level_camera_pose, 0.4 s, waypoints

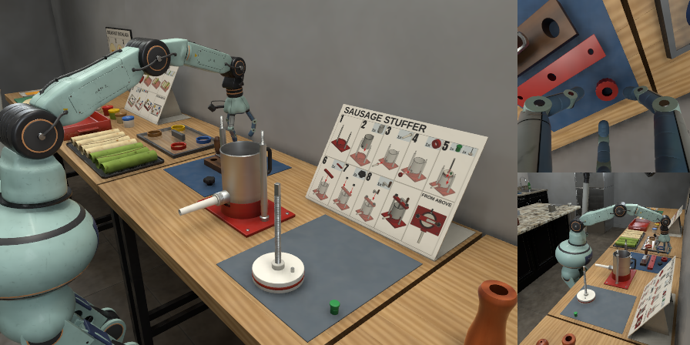R -85 477 1477, 6 100 5, 37 -7 92, 65, tips 0 -41 147, 35 20 147, -35 20 147. Base. Camera 566, -1 40 92, 100 3 0
R479619619506600505537493592065t500500500i500500500m500500500 B500500500

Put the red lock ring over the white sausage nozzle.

R481623621506600506537492592065
